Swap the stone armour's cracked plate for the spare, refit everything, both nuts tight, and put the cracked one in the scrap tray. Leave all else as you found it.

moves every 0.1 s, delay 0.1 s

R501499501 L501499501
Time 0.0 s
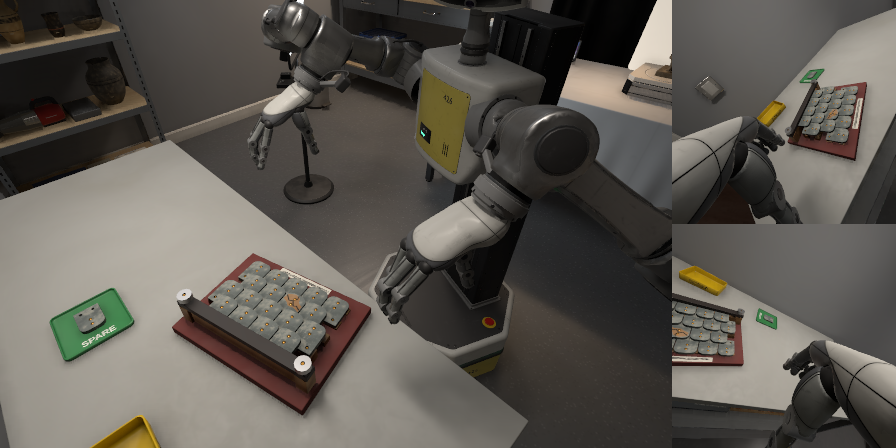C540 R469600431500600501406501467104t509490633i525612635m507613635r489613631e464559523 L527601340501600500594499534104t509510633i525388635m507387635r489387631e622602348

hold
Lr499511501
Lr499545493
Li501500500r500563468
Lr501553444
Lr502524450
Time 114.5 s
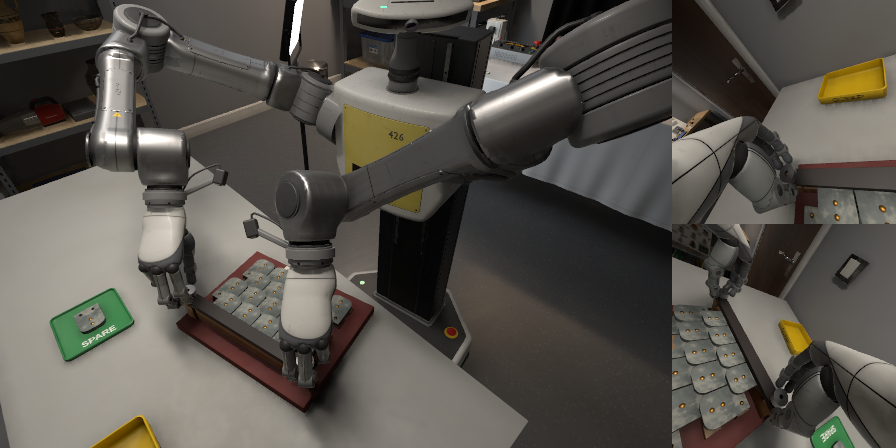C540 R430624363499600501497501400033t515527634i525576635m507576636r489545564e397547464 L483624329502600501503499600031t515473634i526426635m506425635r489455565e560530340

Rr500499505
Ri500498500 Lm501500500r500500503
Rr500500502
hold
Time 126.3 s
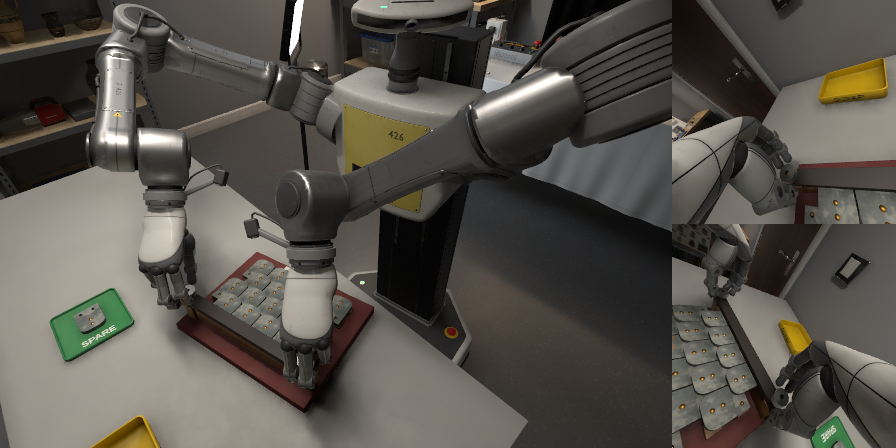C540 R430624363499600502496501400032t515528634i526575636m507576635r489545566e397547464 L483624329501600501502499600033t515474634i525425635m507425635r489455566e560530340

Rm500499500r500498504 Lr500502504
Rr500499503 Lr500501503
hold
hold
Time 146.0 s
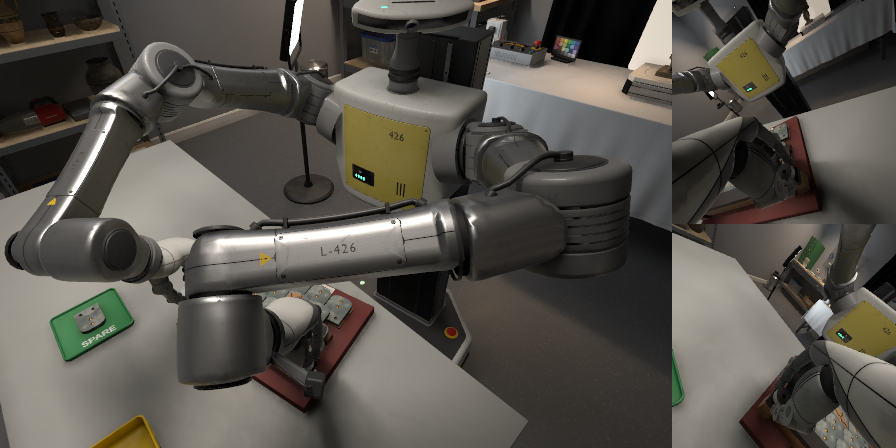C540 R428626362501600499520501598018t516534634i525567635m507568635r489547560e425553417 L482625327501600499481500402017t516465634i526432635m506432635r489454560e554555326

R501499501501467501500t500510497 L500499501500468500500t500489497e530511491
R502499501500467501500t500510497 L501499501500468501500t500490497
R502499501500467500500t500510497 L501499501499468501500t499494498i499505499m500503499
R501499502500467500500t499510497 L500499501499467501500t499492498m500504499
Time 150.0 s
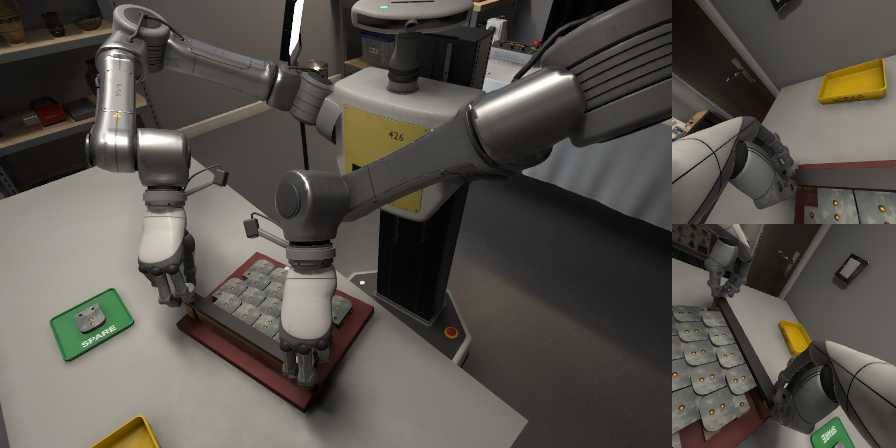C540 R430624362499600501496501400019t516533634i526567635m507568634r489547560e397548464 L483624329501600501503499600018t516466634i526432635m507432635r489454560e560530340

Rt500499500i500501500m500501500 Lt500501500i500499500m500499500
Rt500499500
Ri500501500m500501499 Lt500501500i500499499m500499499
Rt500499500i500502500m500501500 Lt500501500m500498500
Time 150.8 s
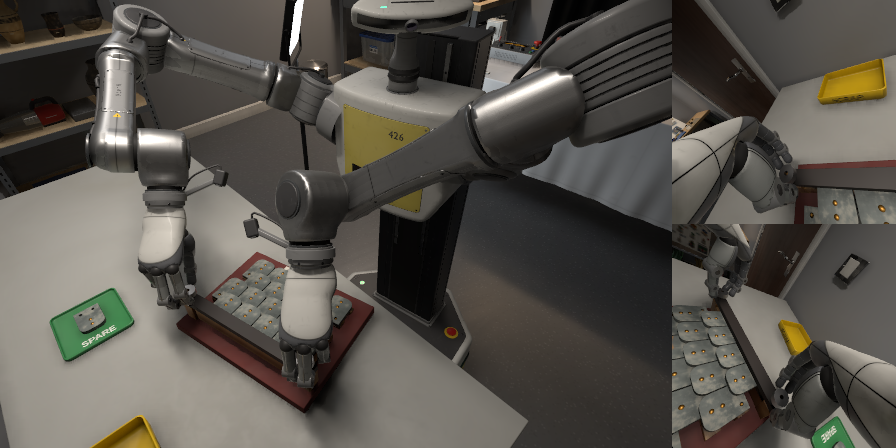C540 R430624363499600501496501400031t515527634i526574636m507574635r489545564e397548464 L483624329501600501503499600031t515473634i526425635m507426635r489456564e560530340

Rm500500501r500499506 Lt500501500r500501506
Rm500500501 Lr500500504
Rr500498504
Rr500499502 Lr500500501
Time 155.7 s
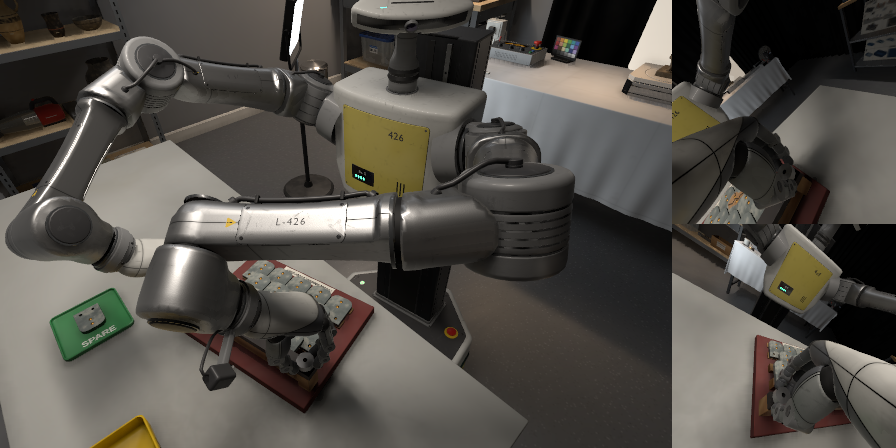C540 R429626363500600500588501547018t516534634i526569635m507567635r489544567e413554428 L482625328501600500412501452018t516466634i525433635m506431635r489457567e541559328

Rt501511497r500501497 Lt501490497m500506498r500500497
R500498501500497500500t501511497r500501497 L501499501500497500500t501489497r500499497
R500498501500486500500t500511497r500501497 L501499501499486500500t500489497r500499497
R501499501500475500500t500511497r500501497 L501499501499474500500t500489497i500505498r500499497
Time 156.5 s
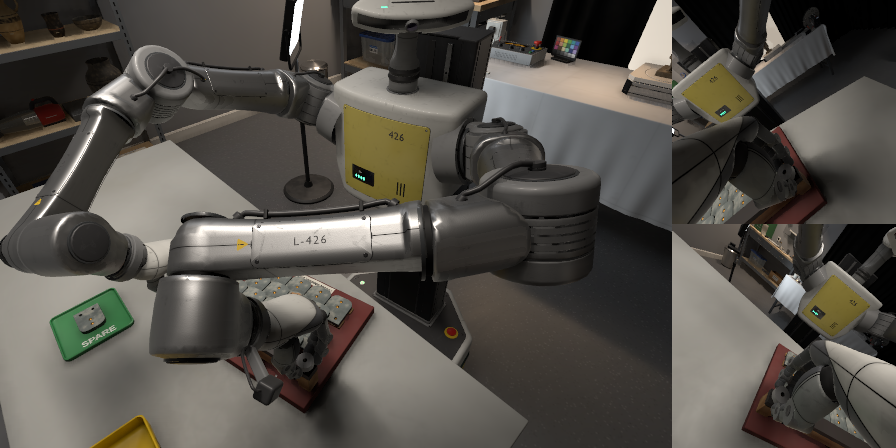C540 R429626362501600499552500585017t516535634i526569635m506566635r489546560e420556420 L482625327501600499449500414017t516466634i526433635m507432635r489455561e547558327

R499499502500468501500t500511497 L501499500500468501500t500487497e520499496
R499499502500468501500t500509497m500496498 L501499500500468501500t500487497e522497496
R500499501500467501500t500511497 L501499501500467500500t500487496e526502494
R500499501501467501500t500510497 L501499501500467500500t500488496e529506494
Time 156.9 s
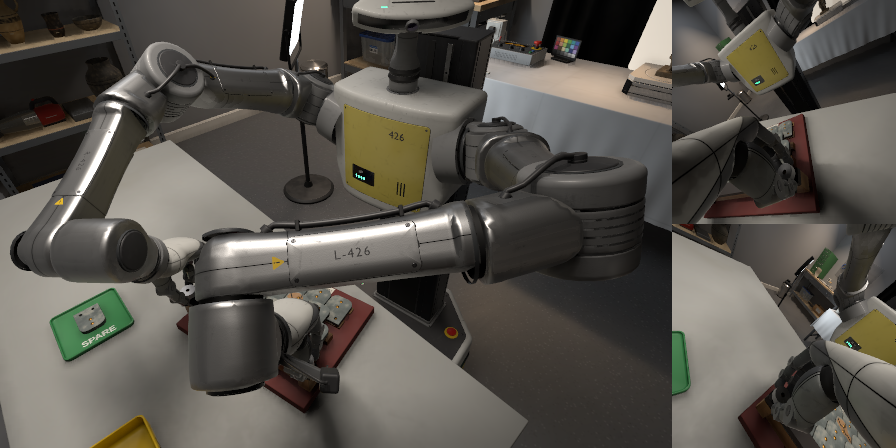C540 R429626362501600499508501600016t516535634i526569635m506566634r489546560e426553416 L482625327501600499492499400017t516466634i526433635m507431635r489453560e557556325

R499499501501468500500t500510497 L501499501499467501500t500488496e529502496
R499499502500468500500t500510497m501497499 L500499501499468501500t500488496e529498498
R498498502499467500500t500510497i498491498 L500499501500468500500t500488496e531501498
R499499502499467501500t499511497m501501501 L501499501500467501500t499488497
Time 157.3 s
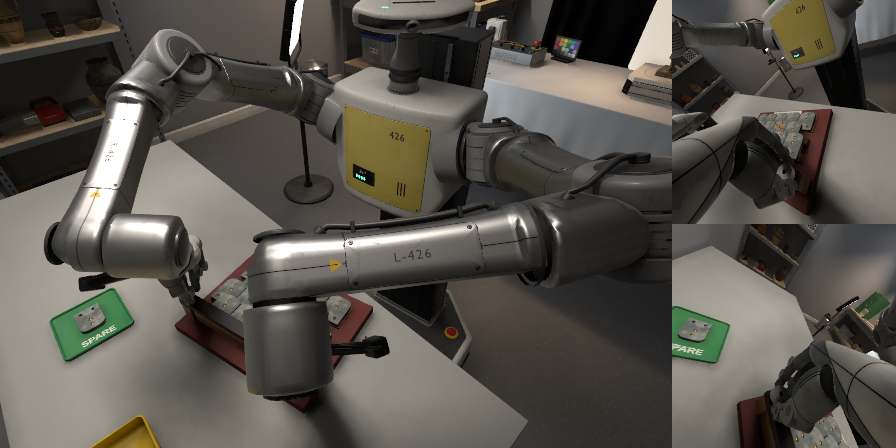C540 R429626362502600501463500593015t516535634i526570635m506563634r489546560e429547417 L483625327502600499538499407017t516466634i526433635m507431635r489453560e569556324

R499499501500467501500t499511497 L501499500499467501500t499488497
R500499501500467500500t499509498i500492498 L501499500499468501500t499488497
R500499501500468500500t499510497m500498499 L501499501500468501500t499488496e523485508
R500499501499468500500t499511497i499490497 L501499501499467501500t499488496
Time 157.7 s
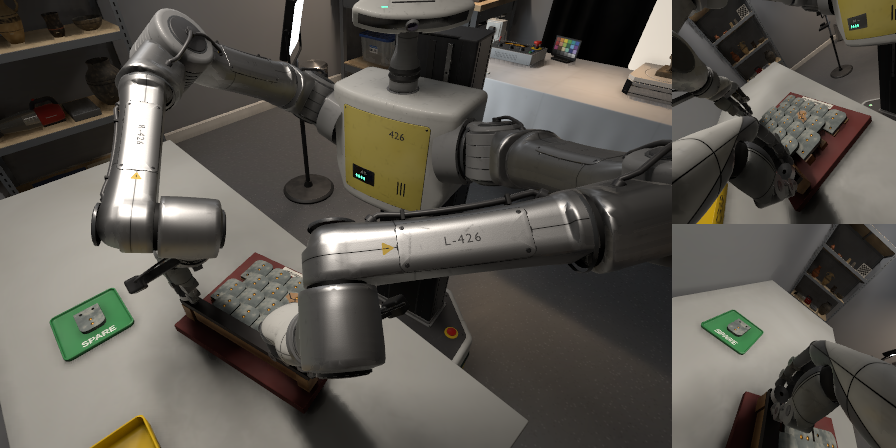C540 R429626362501600502425500566016t516535634i526570636m507564635r489546560e430541420 L483625327502600500575498434017t516465634i526433635m507431635r489453560e581552327

R500499501499467500500t499511496 L501499501499467500500t499488496
R500499501500467500500t499511497i498489497m500499500 L500499501499468500500t499488496e510474516
R500499501500468500500t499509498i499490497m500501501e494489516 L500500501499468501500t499488497e501465521
R500499501499469499500t499510497i499489497m500501501e492490517 L500500501498468501500t499488497e495462523
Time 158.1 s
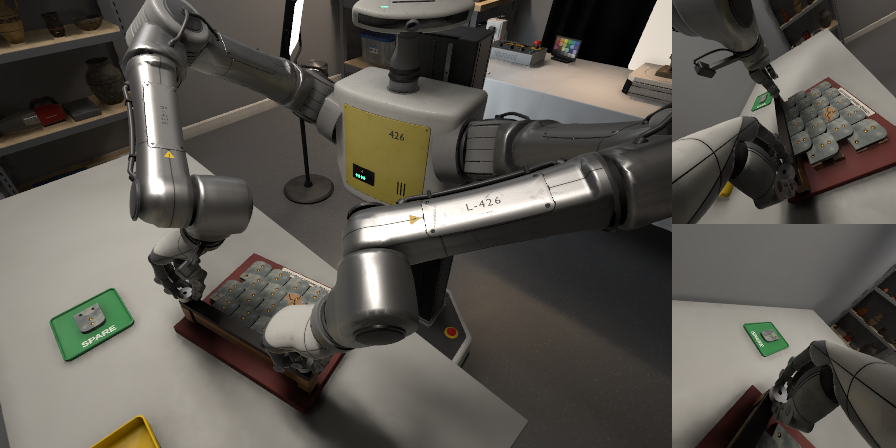C540 R429626362500600502403500525014t516536634i526571636m506562634r489546560e427536427 L483625327502600500597498475017t516466634i526433635m507431635r489453560e585540333

R500499501499471499500t499510497i499490497 L500499501499471500500t499488497e489463524
R500499500499474499500t498509497i499489497m500497498 L501499501499475500500t499487496m500507498e488471520
R501499500499474500500t498507498i499490497 L501500503499475500500t499487496e500494504
R502499500499472500500t498506499i499488497 L501500504500472500500t499486496e514521486
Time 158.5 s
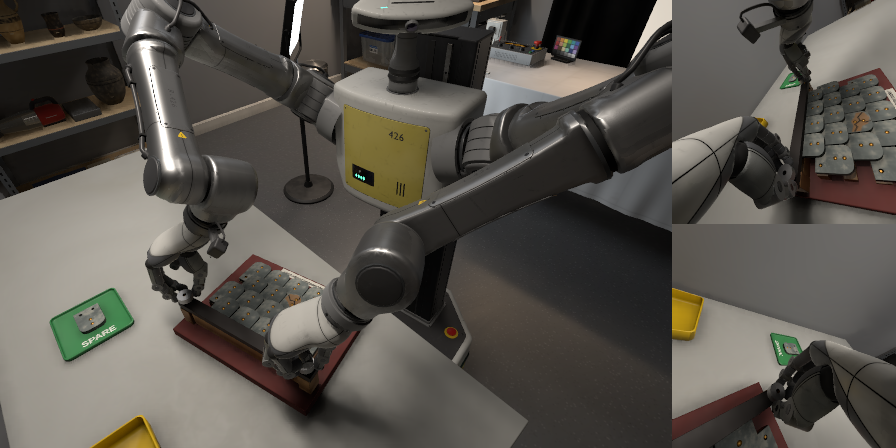C540 R429626362500600502401500486011t517539633i526571636m506561633r489546560e423533435 L484625328503600500599497514017t516467634i525434635m507432635r489453560e583530340

R503499500500469499500t497506498i499490497 L500500503500468501500t499486496i500504499e516536477
R504499500500468499500t497505498 L500499502499467502500t499487496e506531480
R503500501499467499500t497504498 L499498502499467501500t499486496i500502500e492515488
R504500500499467498500t497502499 L499499502499468501500t499486496e481502495
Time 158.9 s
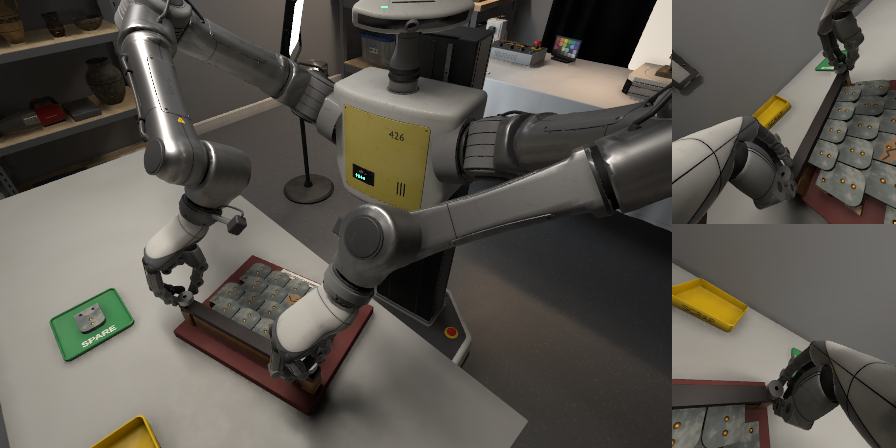C540 R429626362499600502416500445008t517542632i525572636m506561633r489546560e415532444 L484625328502600501583498556016t516467634i525437634m507433635r489453560e587540334

R505500501500467498500t500505499i500490498 L498499501499468500500t499486496i499502499m500505498
R505499501500466498500t499504499 L498499502499467500500t499486496
R504500502500466499500t500504499i499488497 L499499502499467500500t499486496
R504500501499467498500t499503499 L499499503499467500500t499486496e462488507
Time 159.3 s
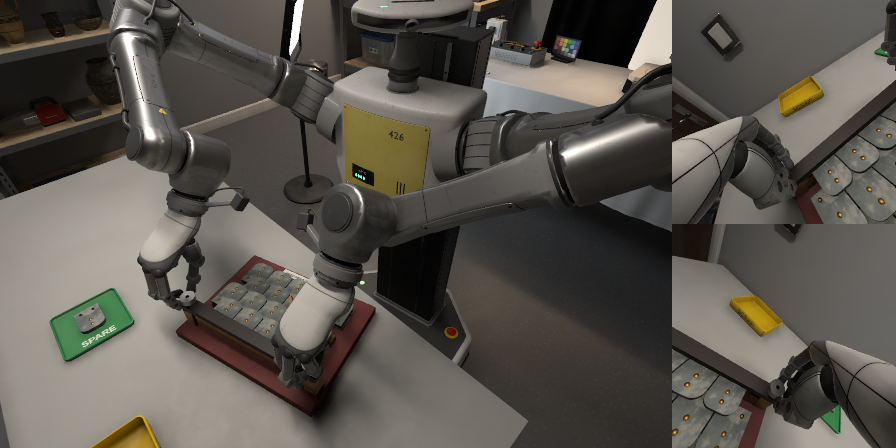C540 R429626362498600503450501413009t517543632i525575637m506561633r489546560e406537455 L484625328501600501549499587015t516466634i525438634m507431635r489453560e576537334

R505500501499467498500t499503499 L500499502500467499500t498488496m500507497e460487509
R504499501499467498500t500505498 L499499502500468499500t498489497m499509497e459488510
R502498501500473498500t500506498i500492498m500499500 L501499501499473499500t497495498i500501500m499508497
R501498501500486498500t500506498i500495499 L501498501499485499500t499497499m500503499
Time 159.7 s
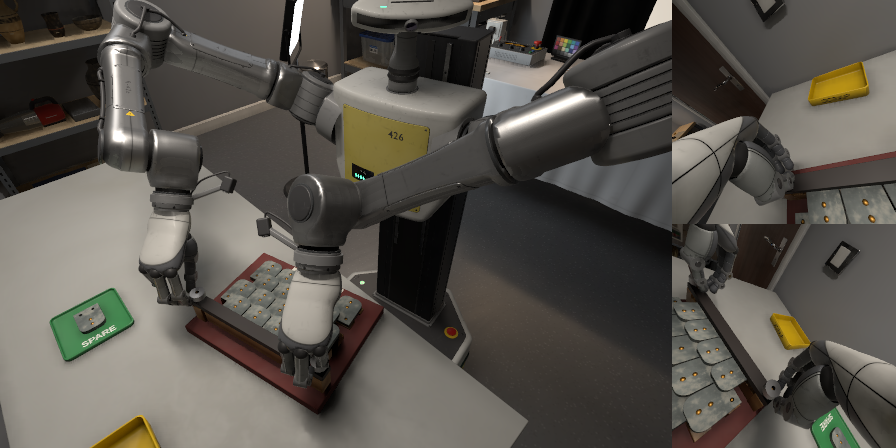C540 R430626362497600502492501400003t518545631i525567635m506560633r489546560e398546462 L483625329500600501507499600002t518455631i525439633m507436634r489453560e563532338

R503497502t499503499i500494498 L502497501t499497499i500501500m500503499
R504496502t499501500i500494499m500499500 L503496501t499497500
R504496502500500499500t499500500 Lt499498500i500501500
R502498501t499499500 L501498502t498511504i501496502m500498502r500503508
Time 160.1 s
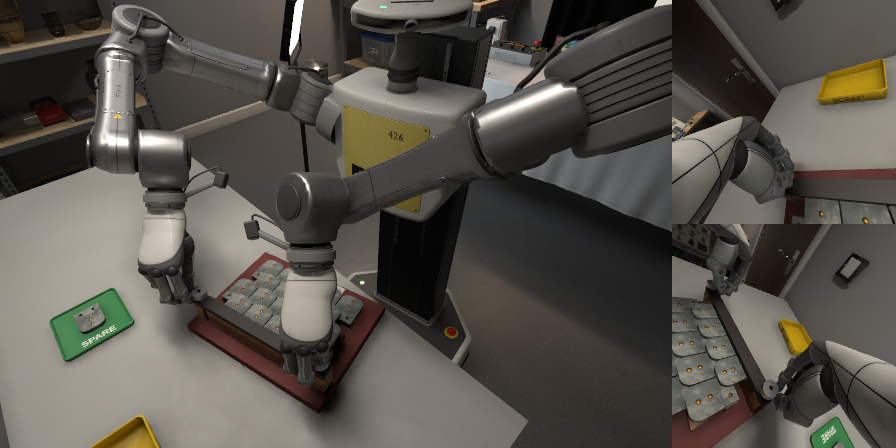C540 R430625362498600501496501400000t518547631i525565635m506559633r489546560e397547464 L483624329501600500503500600000t518453631i525439634m507437634r489453560e561531338

Rt499497501i500496499m500501501
Rt498495502i500498499m500502501r500500501 L501499501m500498502r500501506
Rt498490503i500501500m500506502r500497510 Lm500499500r500500505
Li500499500
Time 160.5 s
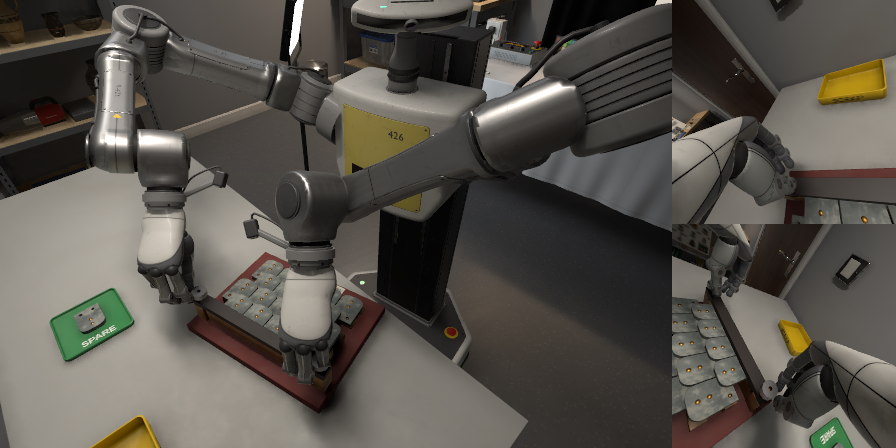C540 R430625362498600501497501400006t517542633i525565635m506562634r489545563e397548464 L483624329501600500503500600013t516464635i525436635m507434636r489456569e561531339

Rr500498508 Lm500500499r500501503
Ri501499500r500500503
L502500500
Rr500500501
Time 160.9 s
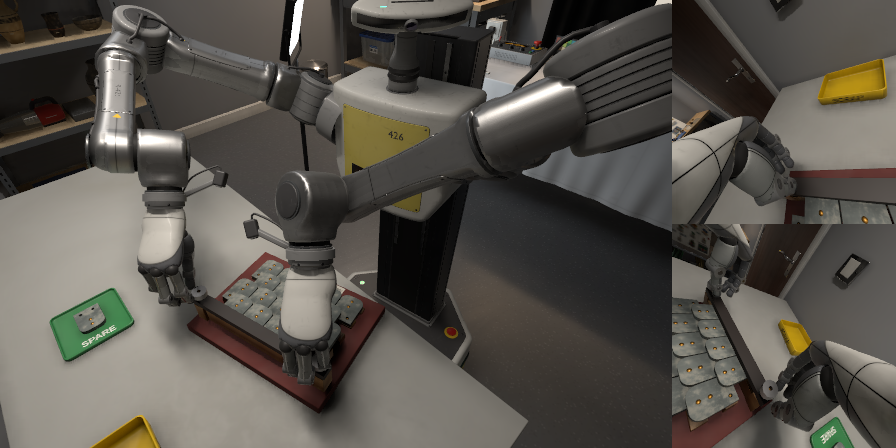C540 R430625362498600501496501400013t516536634i526566635m506565635r489543571e397548464 L483624329501600500503499600013t516464635i525435635m507434635r489457572e561531338

Ri500498500
hold
Rt500497500i500501500m500502500 Lt500501500i500499500m500499500
Rt499494501i500505500m500506501 Lt499505500i500495500m500496500
Rt499491500i500510499m500509500 Lt499508499i500492500m500492500
Rt498490500i500514499m500511500 L501499501t498510499i500490500m500490500
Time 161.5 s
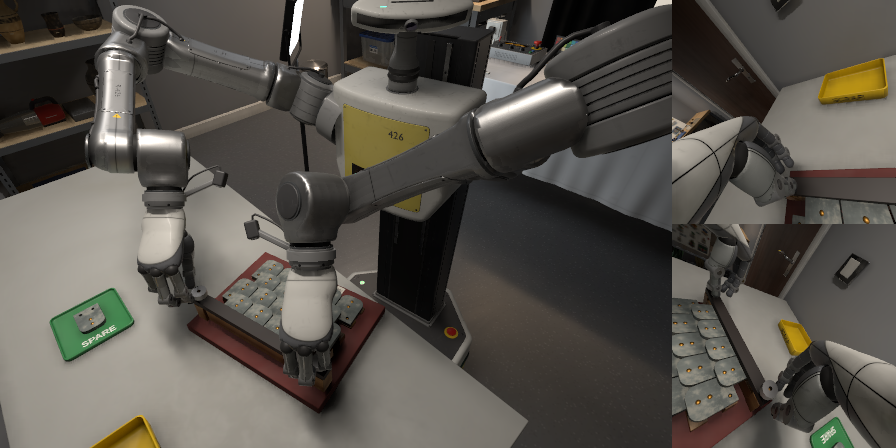C540 R430625362498600501496501400020t516532634i526569636m506569635r489543571e397548464 L483624329501600500503499600019t516467635i525432635m507432635r489457572e561532338

Rt498490500i500512500m500510500 Lt498511500i500490500m500489500
Ri500506500 Li500493500
Ri500501500 Lt499504500
Rt500499500i500499500
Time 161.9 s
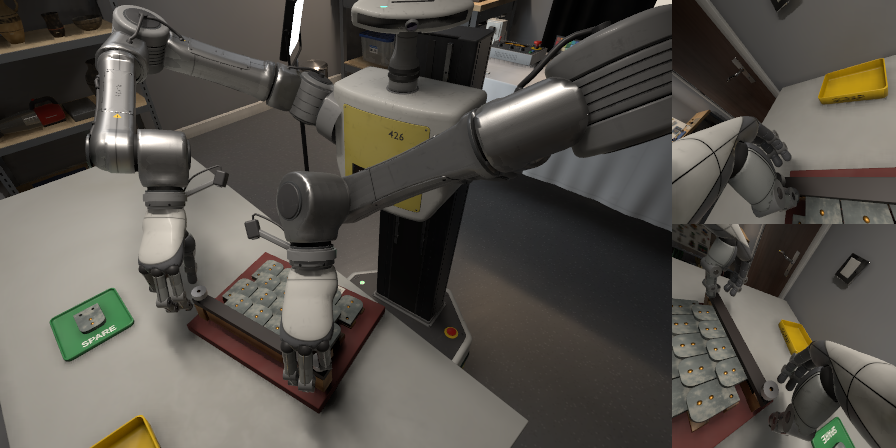C540 R430625362499600501496501400043t514522634i526581635m506580635r489543571e397548464 L483624329501600500503499600042t514478634i525421635m507420635r489457572e561532338

R501499501
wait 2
R503499501500504500500 L503498501500504500500
R506499501500508500500 L506498501500508500500
R509499500500510500500 L509498501500510500500
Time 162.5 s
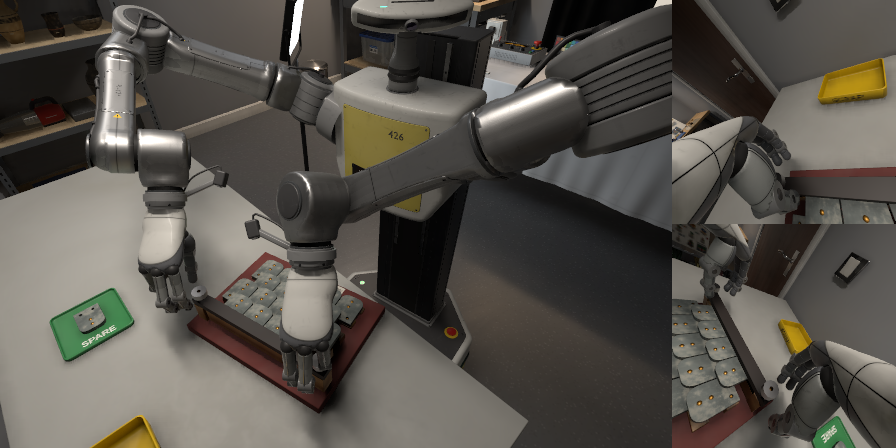C540 R430625362499600501492501400043t514521634i526581635m506580635r489543571e398546463 L483624329501600500506500600043t514479634i525420635m507419635r489457572e564532338

R509499500500510500500 L509499502501511500500
R508499500500511501500e512487489 L507499502501510500500
R507499501500511501500e512487488 L507500502500510500500
R508499500500510501500e511489488 L507499501500510500500
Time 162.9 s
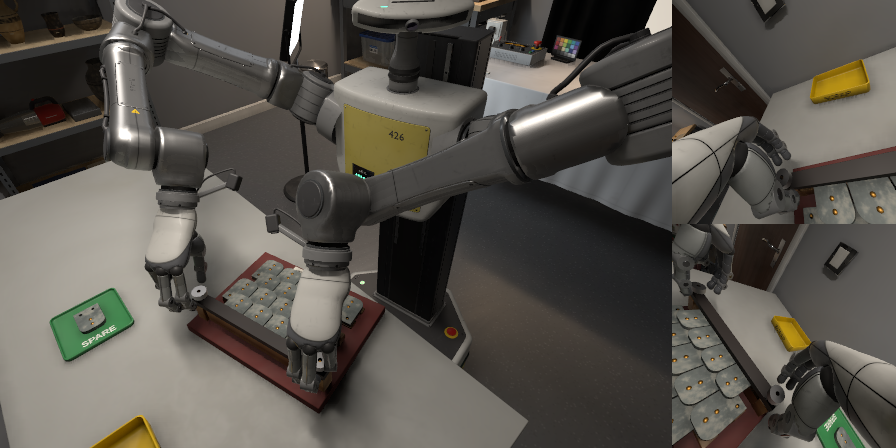C540 R434625362499600502477501403043t514521634i526581635m506580635r489543571e403541459 L487624329502600501521499598043t514479634i525420635m507419635r489457572e571534336

R508499501500510500500t500501500i500499500m500499500e510490487 L507499501500511501500t500499500m500501500
R505500501500513500500e512491487 L505499501500514501500
R502499501500517500500 L502499500500516500500i500501500
R501499500500518501500i500499500 L501500500500517500500t500496500i500502500r500500499
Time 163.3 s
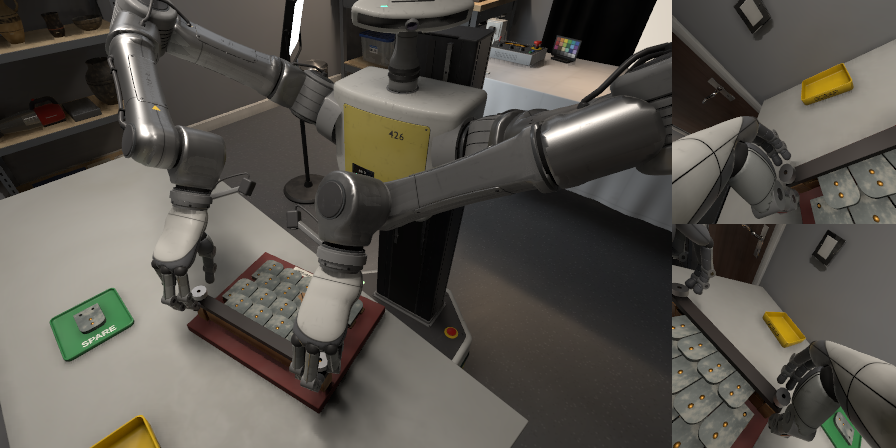C540 R436625362500600501461501408042t514522634i526580635m506580635r489543571e407536455 L489624329501600500539499592042t514478634i525420635m507420635r489457572e579536335

R501498500500518501500t500501500m500499500 L500499500500518500500t501492499i500504500m500503500r500500497e517507497
R501499501500518501500t500504499 L501499501501518500500t500499500i500501500m500500501r500499500e517506498
R501499501500518500500t500502500i500499500m500499500 L501498501501518501500m500501500r500500501e517506498
R500498501500518500500t500504499m500499499 L501499501500518501500e516507498
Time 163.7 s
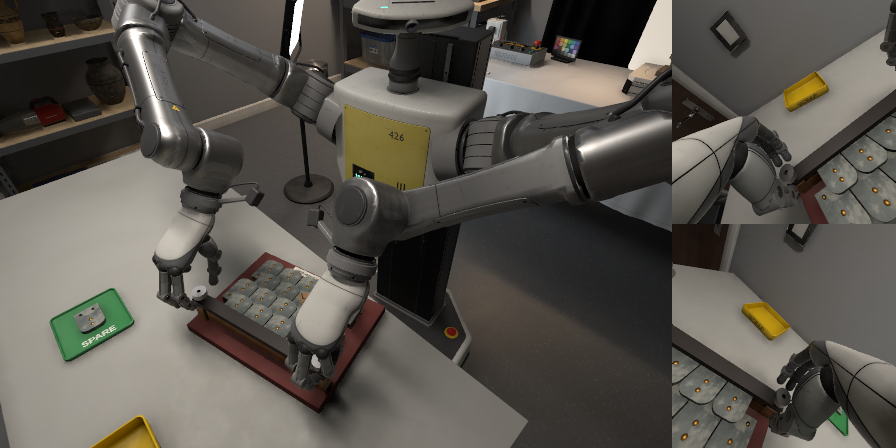C540 R436625362500600501438501421039t514524634i526579635m506579635r489543571e413532449 L489624329502600500561498579036t515474634i525423635m507421635r489456570e587539334

R500499501501518501500t500507499i500497500m500497499r500501497 L500499501500518500500
R500500501501518501500t500499500i500501500m501500500r500501500 L500499501501518500500i500501500m500501500
R500499501500518501500t500502500i500499500m500499500r500500499 L500499500501518501500t500499500
R501499501500518500500t499497501m500500501r500499502 L501499500500518501500t500497500i500502500m500501500
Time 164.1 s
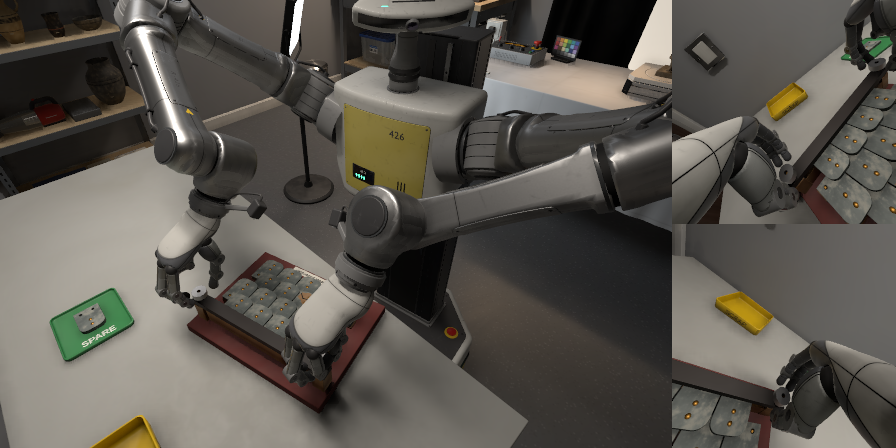C540 R435625361500600502420501440034t515527634i526578635m507577635r489544570e418531443 L489624329502600500579498561037t514476634i525422635m507422635r489457571e592541334

R501500501500518500500 L501499501500518500500t500499500
R500500501500518500500t500501500r500500501 L500499502500518500500t500498500m500501500
R500499501500518501500t500501500i500499500m500499500 L500499501501518500500t500494499i500503499m500504499r500500498
R500499501500518501500t500501500 L500499501501518500500t500501500i500501500m500500501r499500500
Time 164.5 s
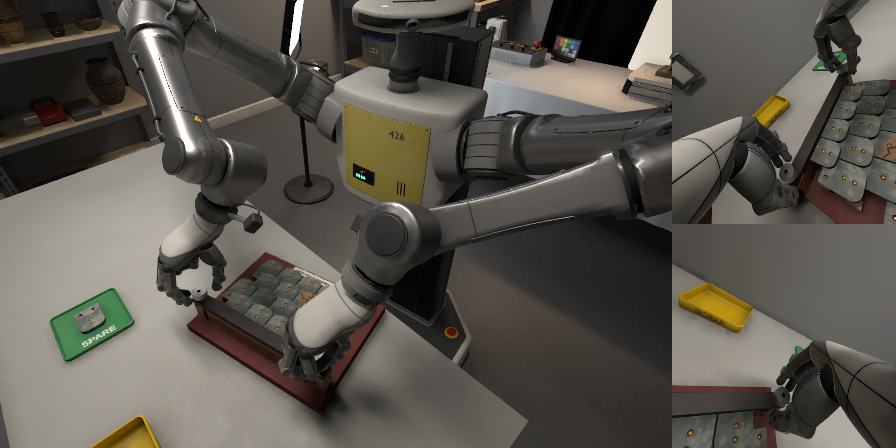C540 R435625361501600501407501463034t515526634i526577635m507577635r489543572e423531437 L489624328502600500592498538034t515474634i525424635m507423635r489457571e595541335

R501499501501516500500t500499500i500499500m500499500 L500499501500517500500t500501500m500500501r500500501e500502500
R500499501501510500500e508501490 L500499501500510500500r500500501e500504498
R500499501500504500500 L500499502500504500500
hold
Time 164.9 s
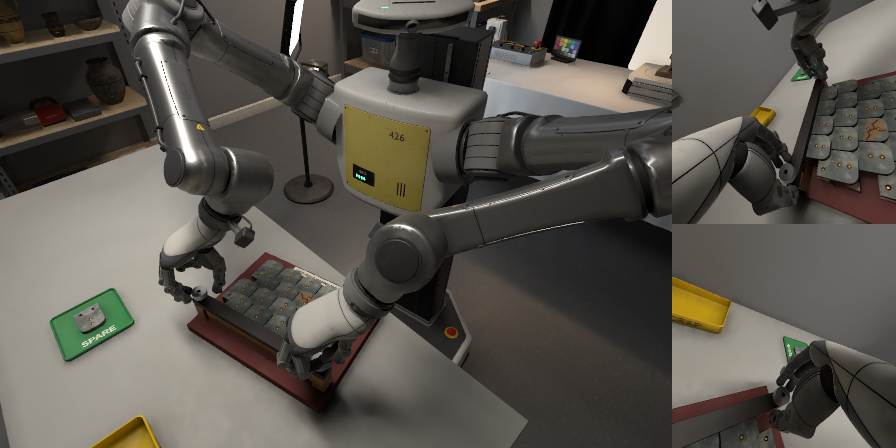C540 R435625361501600502402501481034t515526634i526576635m507576635r489543571e426530434 L489624328502600500598498520033t515474634i526425635m507424636r489457572e596542335

L500499502
hold
hold
R499499501 L499499501
hold
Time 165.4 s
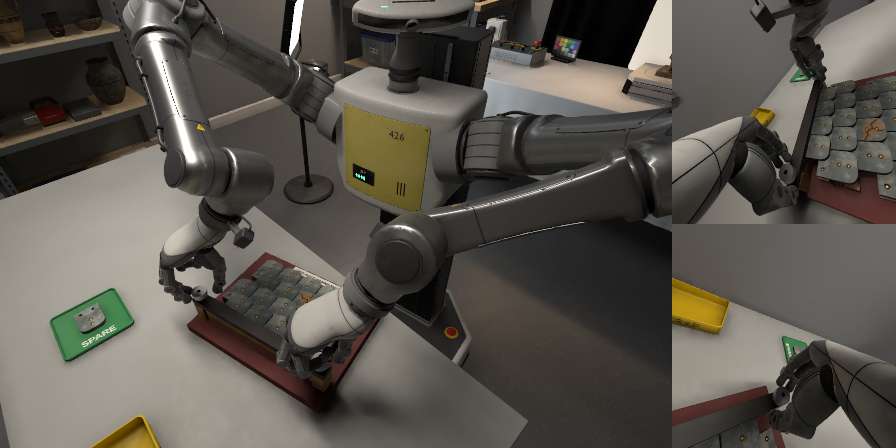C540 R436625361501600502402501481034t514526634i526576635m507576635r489543571e426530434 L489624328502600500598498519033t515474634i526425635m507424636r489457571e596542335

L499499502
hold
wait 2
R499500502
R498500502 L499500502
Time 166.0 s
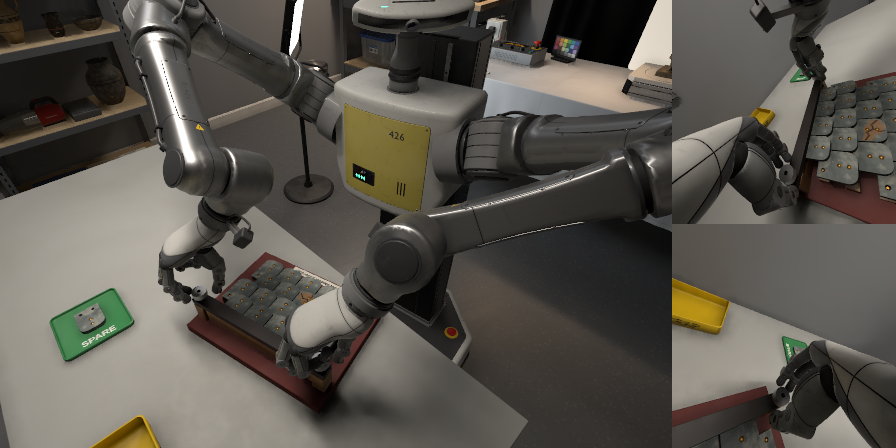C540 R435624361501600502402501481034t514526634i526576635m507576635r489543571e426530434 L489624328502600500598498519033t515474634i526425635m507424636r489457571e596542335

hold
hold
hold
Rt500502500i500499500m500498500 Lt500499500i500502500m500503499
Rt501505500i500496500m500495500 Lt501496500i500505500m500506499
